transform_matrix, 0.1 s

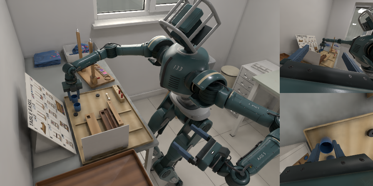R 574 -332 38, 0 0 -100, -100 3 0, 40. L 302 380 302, 34 -93 14, -94 -35 0, 110. Base. Camera 705 732 876, -39 -69 -61, -89 45 6
right matrix: -0.030 -1.000 -0.002 0.574 -1.000 0.030 0.001 -0.332 -0.001 0.002 -1.000 0.038; gripper: 0.040
left matrix: -0.048 -0.937 0.345 0.302 0.128 -0.348 -0.929 0.380 0.991 -0.001 0.137 0.302; gripper: 0.110
base: 0.000 0.000 0.000

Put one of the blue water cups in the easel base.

right matrix: -0.030 -1.000 -0.001 0.574 -1.000 0.030 0.002 -0.332 -0.002 0.001 -1.000 0.038; gripper: 0.035
left matrix: -0.048 -0.937 0.345 0.301 0.128 -0.348 -0.929 0.380 0.991 -0.001 0.137 0.303
